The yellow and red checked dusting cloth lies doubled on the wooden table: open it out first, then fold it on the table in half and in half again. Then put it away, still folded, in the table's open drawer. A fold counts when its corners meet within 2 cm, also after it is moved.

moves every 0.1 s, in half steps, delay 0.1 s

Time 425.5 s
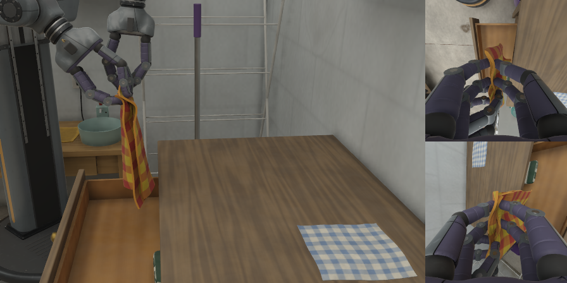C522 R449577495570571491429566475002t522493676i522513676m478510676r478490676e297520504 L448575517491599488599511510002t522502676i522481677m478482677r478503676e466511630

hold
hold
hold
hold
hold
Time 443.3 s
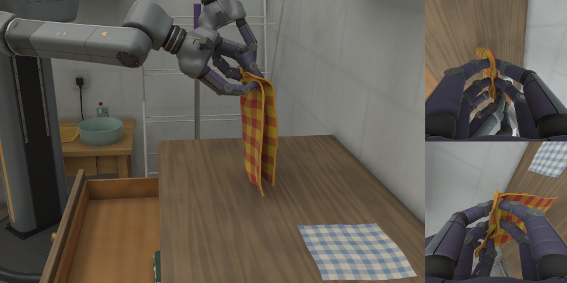C522 R521568497588547508462579451002t523492676i522513675m478510676r478489676e361540517 L520566518543590498590457497001t522502676i522482676m478483676r478503677e458500620

hold
hold
hold
R493516500502500503500 L494512502499498503500
R484530498505500504500 L487528499499498506500
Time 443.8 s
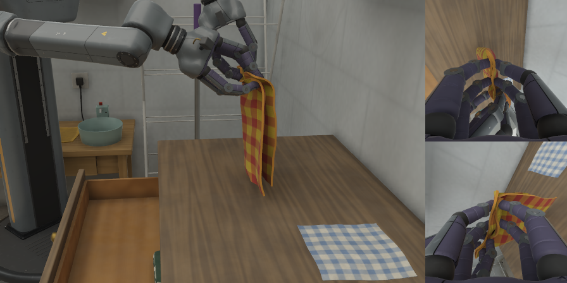C522 R521568497588547508462579452002t523492676i522513675m478510676r478489676e361540517 L519567518543590498590457497001t522502676i522482676m478483676r478503677e458500620

R477546494505500504500 L483542496498498508500
R470552491505500504500 L477548494498498511500
R461556492505500504500 L467552493499498513500
R454556492504500502500 L461550492500498514500
R450554492503500501500 L457550492501498516500
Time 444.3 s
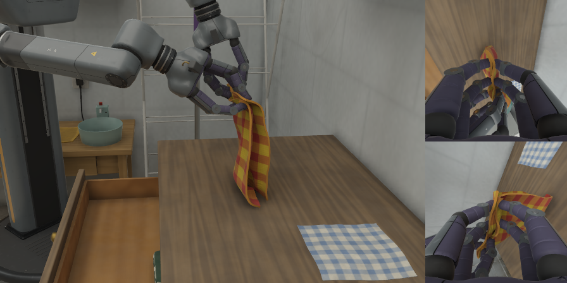C522 R514581495586550509458579456002t523492676i522513676m478510676r478489676e356545517 L513579516534594497594466499001t522501675i522482676m478482676r478503676e457505618

R446550490503502501500 L454548492501498513500
R447550491504502500500 L452548493500498512500
R447550491504502500500 L452546493499498510500
R447550491504502500500 L452550495497496507500
R449550490506504501500 L452550495496494505500
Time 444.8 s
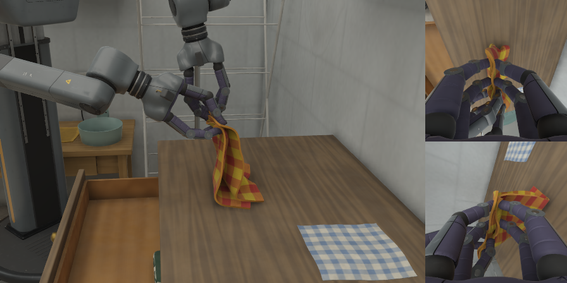C522 R500594492587549507458581460002t522492676i522513676m478510676r478489676e343552517 L500592513524597498597476500001t522501675i522481676m478482676r478503676e453512615

R448550493508506502500 L452550495495492503500
R447548491510508501500 L452550493495490503500
R448550493512510500500 L452550495495490503500
R448550493512510500500 L451550494497490502500
R449548495510510501500 L452550495497488502500
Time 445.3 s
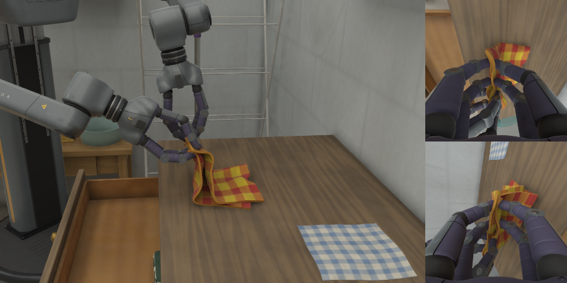C522 R487608489587549504454584470002t522492676i522513676m478510676r478489676e330558518 L486606511522597495597478508001t522501675i522481676m478482676r478503676e453518616

R449548495509510499500 L450550496497490502500
R451546494511510498500 L452550495498492501500
R450546492512510500500 L451550494499492498500
R450544492509510499500 L451548494498492497500
R451544494509510499500 L449550495498492497500
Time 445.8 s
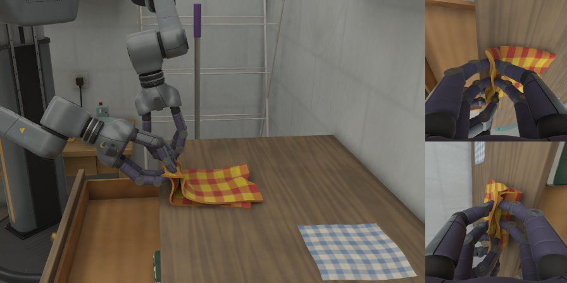C522 R473621487587549500452586483002t522492676i522513676m478510676r478490676e319563522 L473619509523597495596478516001t521501675i522481676m478482676r478503676e449524614

R455542496511510498500 L453548497500492496500
R459538496511510498500 L459542496500494496500
R467530497507508500500 L467534497501496497500
R475520497504506500500 L477524498501496497500
R487508499504504500500 L489514502
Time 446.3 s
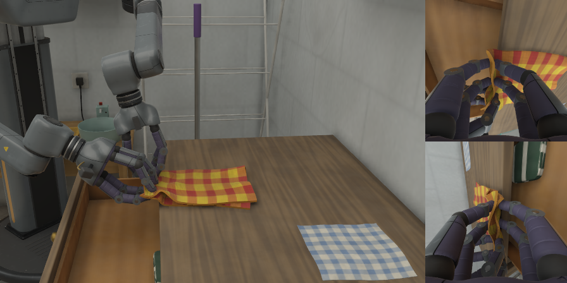C522 R462631486588548496452587493002t522492676i522513676m478510676r478490676e311568527 L462630508527596495594475521001t521501675i522482676m478482676r478503676e443529611

R496500500
hold
hold
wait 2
R500498500 L501502502
Le497512502
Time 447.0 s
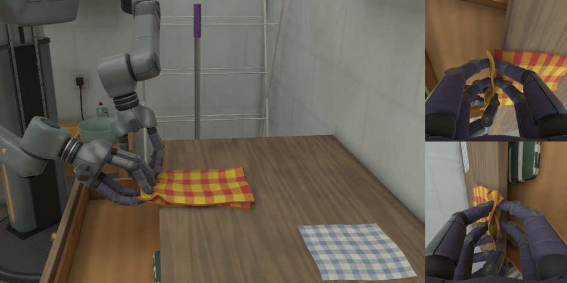C522 R461632486588548495452587495002t522492676i522513676m478510676r478490676e310569528 L461631508527596495594475522000t521501675i522482676m478482676r478503676e442530610

Le496520505
Le497520507
Le495520508
hold
Le494518506
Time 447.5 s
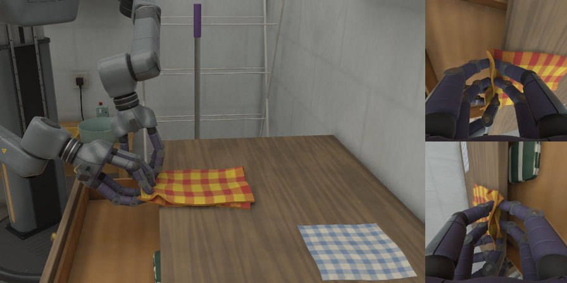C522 R461632486588548495452587495002t522492676i522513676m478510676r478490676e310569528 L461631508527596495594475522001t521501675i522482676m478482676r478503676e442534612

Lt501468478
L499504503503500493500t501480486i500538479m500538478r500467476e488514496
L497502499506500487500t501508497i500511493m500510493r500499493
L493504500506500484500t501527500i500487499m500487499r500527499
L493502500505502482500t501532501i500481500m500481500r500532500
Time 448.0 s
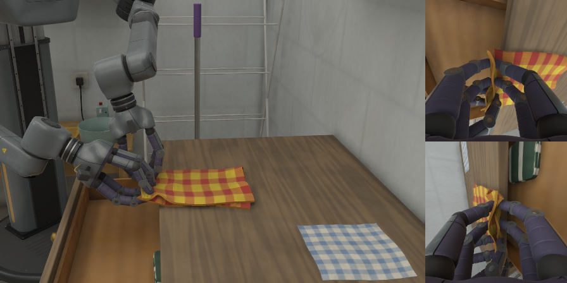C522 R461632486588548495452587495002t522492676i522513676m478510676r478490676e310569528 L461632508531595496593470521002t522504675i522483675m478483675r478505675e439537612

L496502500505502482500t500529501i500477502m500477502r500533501
L494498499506502484500t500512501i500489502m500489502r500519501
L493500500504502483500t500501501i500497501m500497501r500510501
L490502499504502483500r500502501
L496504505504504483500t500498500r500496501
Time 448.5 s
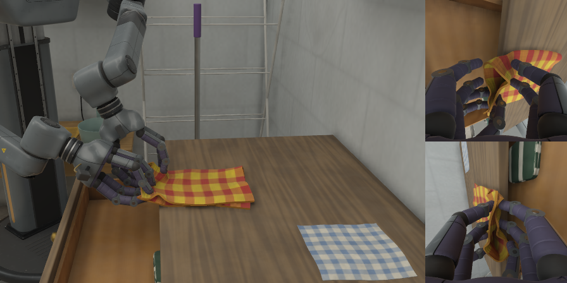C522 R461632486588548495452587495002t522492676i522513676m478510676r478490676e310568528 L459632508546589500587455518055t522537676i522463676m478464676r478540675e433536608

L500504507505504482500i500501500r500494500
L504506509506504484500
L501506509505504485500
L501506509504504483500
L501504509504506483500
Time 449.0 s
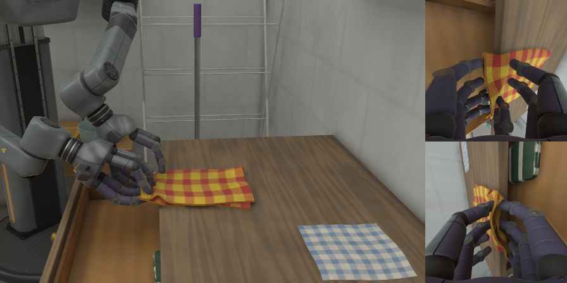C522 R461632486588548495452587495002t522492676i522513676m478510676r478490676e310568528 L460633510560580501580441512051t522535676i522465676m478464676r478536676e429537606

L503504508504504483500
L503506508504504483500
L503506508505506485500
L507506510504506488500
L508504509503504491500
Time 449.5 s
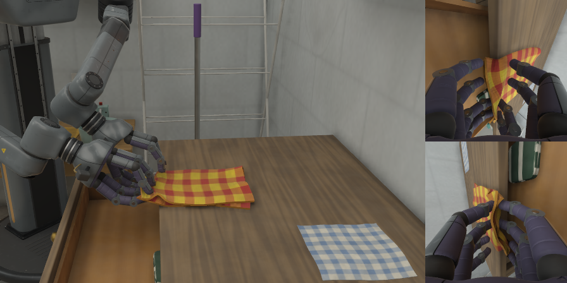C522 R461632486588548495452587495002t522492676i522513676m478510676r478490676e310569528 L461635512571570501570429506051t522535676i522465676m478464676r478536676e426539605

L508506509503504493500
L505504504501504494500
hold
hold
hold
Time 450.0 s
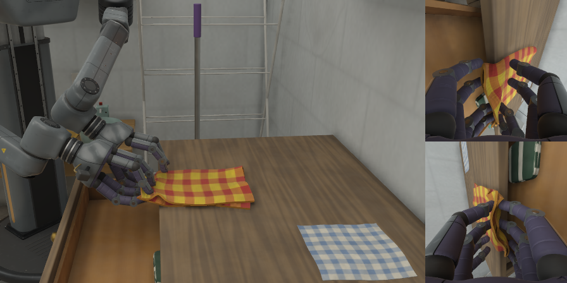C522 R461632486588548495452587495002t522492676i522513676m478510676r478490676e310568528 L463635513576565499565424502051t522535676i522465676m478464676r478536676e426540605

hold
Le503508505
hold
Lt500498500i500502500m500502500r500498500e503512508
L503498498503500501500t500495500i500505500m500505500r500495500
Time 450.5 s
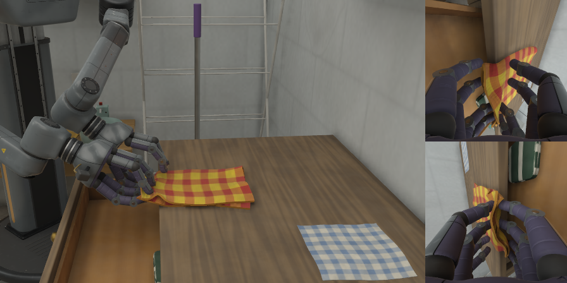C522 R461632486588548495452587495002t522492676i522513676m478510676r478490676e310569528 L463635513575566500566425502051t522535676i522465676m478464676r478536676e426541606

L504504495504502502500t500495500i500505500m500505500e488508500
L505504492503506501500t500495500i500505500m500505500r500495500
L508504495t500495500i500505500m500505500r500495500
L508502495498504501500t500495500i500505500m500505500r500495500
L505502497499506503500t500495500i500505500m500505500r500495500e512492500
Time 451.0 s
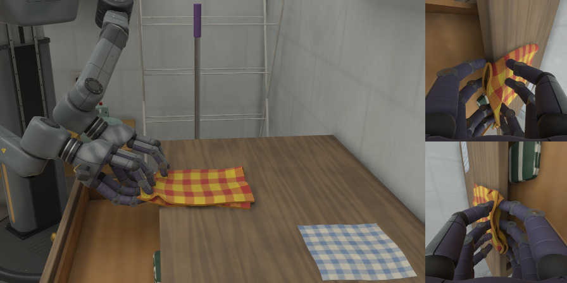C522 R461632486588548495452587495002t522492676i522513676m478510676r478490676e310568528 L464636512575566499566425499037t522527676i522472676m478472676r478529676e424542606

L503498498t500495500i500505500m500505500r500495500e510488501
L501494497500504500500t500495500i500506500m500505500r500495500e513492501
L500494500500504500500t500495500m500506500r500495500e516492502
L498494501t500495500i500506500m500506500r500495500e510490501
L499494503t500495500i500506500m500506500r500494500e504492500
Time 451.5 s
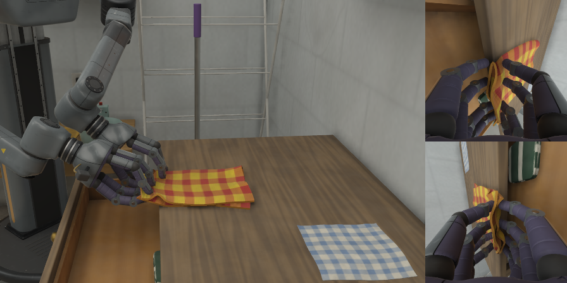C522 R461632486588548495452587495002t522492676i522513676m478510676r478490676e310569528 L464635511574567496567426496024t522520676i522477676m478478677r478523676e427540607

L499494503t500495499i500507499m500507499r500494499e504496500
L498494501t500494500i500507499m500508499r500493499
L498494501t500494500i500507499m500508499r500493499
L498496501t500495500i500506500m500504499r500498499
L498500501t500493499i500502499r500498499
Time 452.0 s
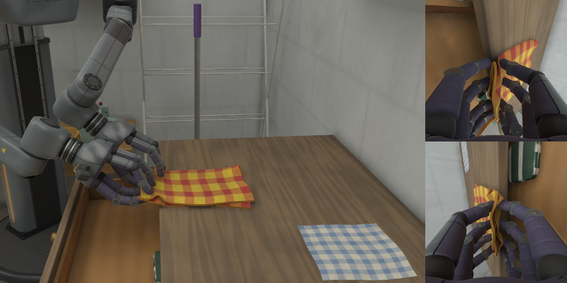C522 R461632486588548495452587495002t522492676i522513676m478510676r478490676e310569528 L463634511574567496567426496014t522514677i522481677m478480678r478521677e429539607

L496502500t500493499
Lt500496498i500508497m500509497r500494498
L496502500t500484491i500528488m500529487r500474489
L496502500t500472484i500544476m500545475r500458478
Lt500467479i500550467m500551466r500452470
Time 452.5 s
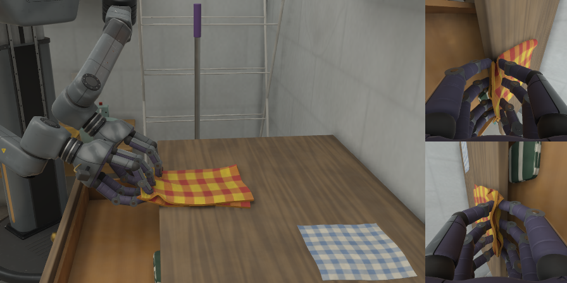C522 R461632486588548495452587495002t522492676i522513676m478510676r478490676e310568528 L462634511574567496567426496006t522509675i522484676m478487675r478514674e428539607

Li500548468m500545469r500458473
Li500547469m500544470r500459474
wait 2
R499498498506502498500t501533479i500454470m500454469r500545469
R499496498513504499500t501517489i500472484m500472483r500527483
R500500500511504498500t501490498i500503497m500504497r500495497
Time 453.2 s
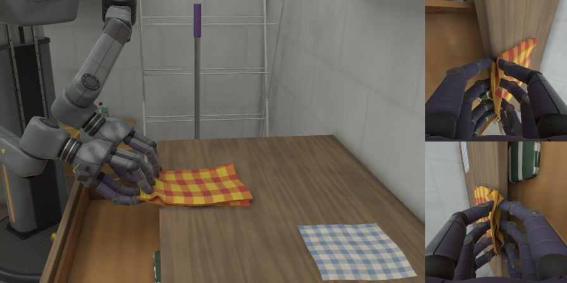C522 R461632486588548496452588498002t522492676i522513676m478510676r478490676e310569528 L462634511574567496567426496004t522508674i522485676m478488675r478512673e428539606

R502502499505502497500t500475500i500521501m500523500r500477500
R500502500501500497500t500473500i500526501m500527500r500474500
R502500499498498497500i500522502m500524501r500477501
R503502501501498497500t500494500i500508501m500509501r500491501
R503506501501500497500t500501500i500501500r500499500
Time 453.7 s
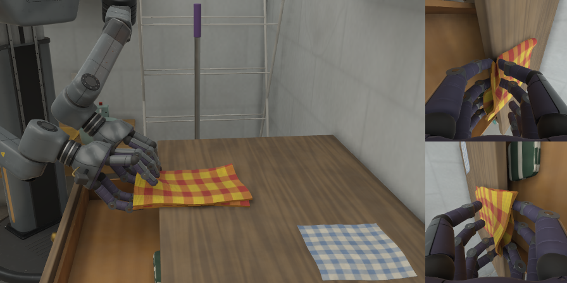C522 R461632486589545498455589501054t522463676i522536676m478536675r478464675e310570530 L462634511574567496567426496004t522508674i522485676m478488675r478512673e428539606

R503506498501498497500m500498500
R503506501501496497500i500499500m500498500
R503504498500496496500r500501500
R502506499
R502506499499496498500
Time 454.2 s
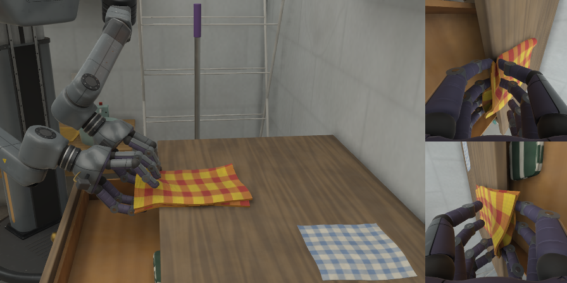C522 R462634485590543500457590500051t522465676i522535676m478535676r478465675e313573533 L462634511574567496567426496004t522508674i522485676m478488675r478512673e428539606

R503506498501496497500
R506506498501496497500
R504506500499496498500
R504504500499498498500
R504504500500496500500
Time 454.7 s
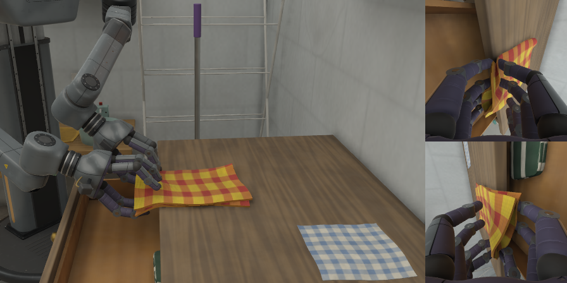C522 R463635485591541503459591498051t522465676i522535676m478535676r478465675e316575535 L462634511574567496567426496004t522508674i522485676m478488675r478512673e428539606

R506506498500496500500
R506504498
R504504500500498500500
hold
hold
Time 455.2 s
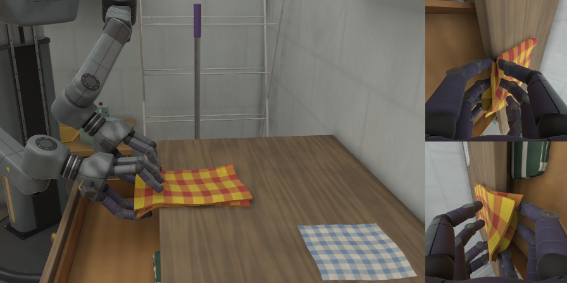C522 R464636485591541506460591497051t522465676i522535676m478535676r478465676e319575535 L462634511574567496567426496004t522508674i522485676m478488675r478512673e428539606

hold
R498496501t500504500i500496500m500496500r500503500
R496492500501502497500i500495500m500495500r500504500
R494492502t500504500i500495500m500495500r500504500
R494494502500500496500t500504500i500495500m500495500r500504500
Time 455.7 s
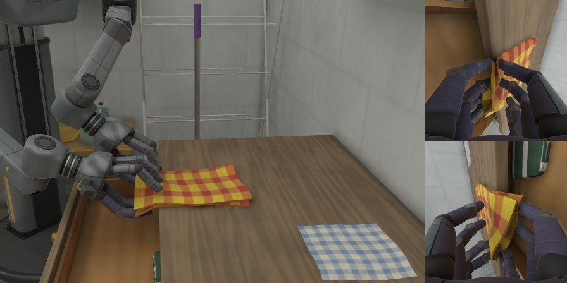C522 R463635485592540505460592498044t522468676i522532676m478531676r478468675e318575535 L462634511574567496567426496004t522508674i522485676m478488675r478512673e428539606

R493496500500500496500t500504500i500495500m500495500r500504500
R492498503501502497500t500504500i500495500m500495500r500504500
R494496502501502497500t500504500i500495500m500495500r500504500
R494496502500500496500t500504500i500495500m500495500r500504500
R494498502501500497500t500504500i500495500m500495500r500504500
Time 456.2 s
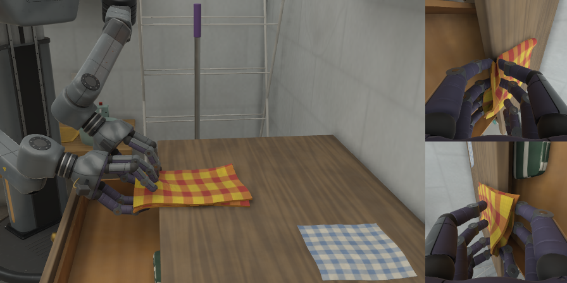C522 R462634485593537504463593498031t522475676i522525676m478524676r478474675e316577537 L462634511574567496567426496004t522508674i522485676m478488675r478512673e428539606

R496498500t500504500i500495500m500495500r500504500
R494496499t500504500i500495500m500495500r500504500
R494498499t500504500i500495500m500495500r500504500
R497500499t500504500i500495500m500495500r500504500
R498502501t500504501i500495500m500495500r500504501
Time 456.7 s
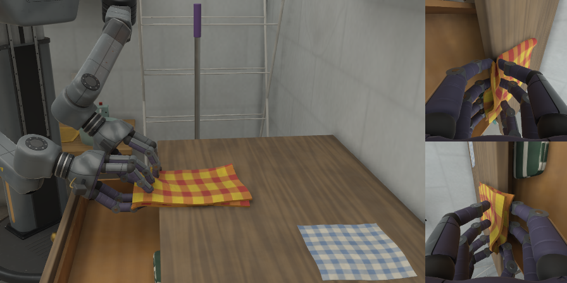C522 R460634485593536504464593498018t522481676i522518676m478517676r478479675e314577538 L462634511574567496567426496004t522508674i522485676m478488675r478512673e428539606

R498504501t500504501i500495500m500495500r500504501
R497506499t500505500i500495500m500495500r500504500
R497506499t500506500i500494500m500495500r500506500
R498506501t500506500i500494500m500495500r500506500
R498506501t500507500i500494500m500494500r500506500
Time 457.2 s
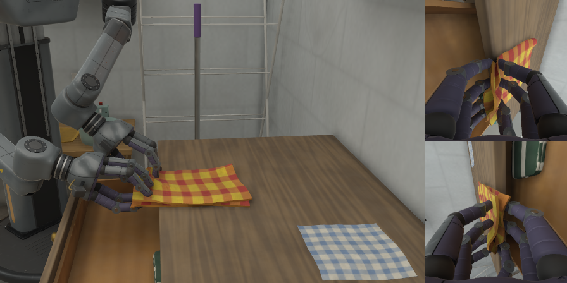C522 R459635485593536505464593499006t522486677i522512677m478511676r478485677e314577538 L462634511574567496567426496004t522508674i522485676m478488675r478512673e428539606

R497506499t500506499i500496499m500494500r500507499
Rt500503498i500497498m500492499r500508499
Rt500507498i500494498m500495498r500505498
Rt500519492i500476489m500478489r500523489
Rt500531484i500459476m500461475r500540476
Rt500538475i500448463m500451463r500551464
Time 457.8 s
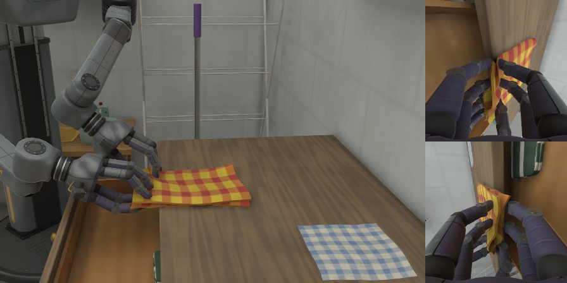C522 R459636485593536504464593498004t522489678i522512677m478508677r478486678e314578539 L462634511574567496567426496004t522508674i522485676m478488675r478512673e428539606

hold
Rt500537476
Ri500450464
L497500499t500473484i500543474m500539475r500464478
R500498500 L497500499499498503500t500492494i500521489m500518490r500484492
L497498499t500515500i500494498m500491499r500509501
R500498500 L497496499499498503500t500522501i500483500m500481501r500519502
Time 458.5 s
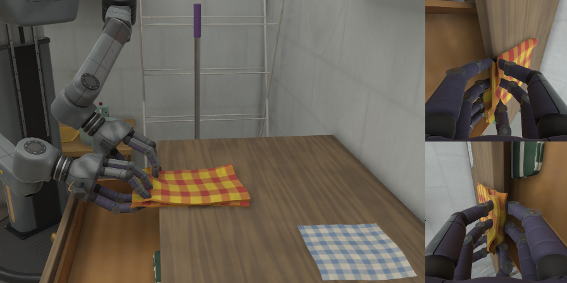C522 R459636485593536504464593498001t522490677i522511677m478507676r478487677e314577539 L462634511574567496567426496005t522509675i522485676m478488675r478513673e428539606

R501496502 L497494499499498503500t500522502i500480501m500479501r500521503
R501494502 L499494498499498503500m500483501r500517502
R501494502 L499494498t500503501i500495501m500494501r500506501
R500494500 L497496499499498503500m500501500r500499500
R500492500
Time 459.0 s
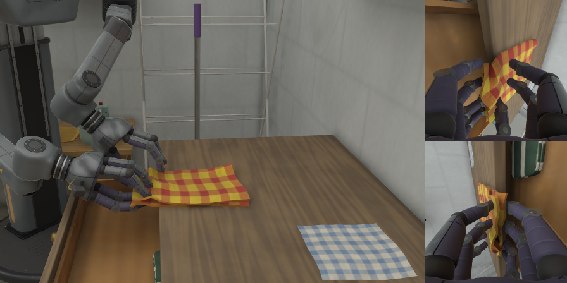C522 R459635485593536504464593498001t522490677i522511677m478507676r478487677e314577538 L461633511572569497569428498048t522534676i522467676m478465676r478534676e429538606

R501492502 Li500501500
R501492502 L500500500500498500500
R500494500
R502494499 L500500500
R502494499 L500502500500498500500
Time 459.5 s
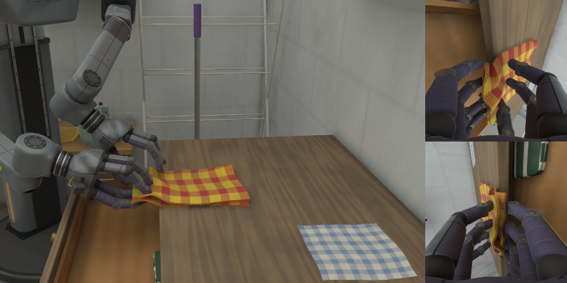C522 R459633485593536504464593498001t522490677i522511677m478507676r478487677e313577538 L461633511572570498570428499045t522532676i522468676m478468676r478532676e428538606

R500494500
L497502499
L498502501
hold
hold
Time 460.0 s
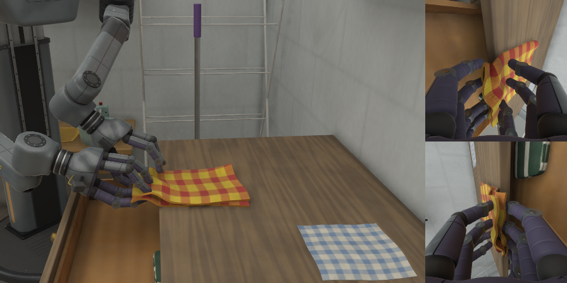C522 R459632485593536504464593498001t522490677i522511677m478507676r478487677e313576537 L460633511572570499570428499045t522532676i522468676m478468676r478532676e427539605

hold
hold
L497504499t500508500i500492500m500492500r500508500
R498498501 L497508499501498502500t500509500i500491500m500491500r500509500
R496500500 L496508500499500503500r500508500
L497506499499500503500
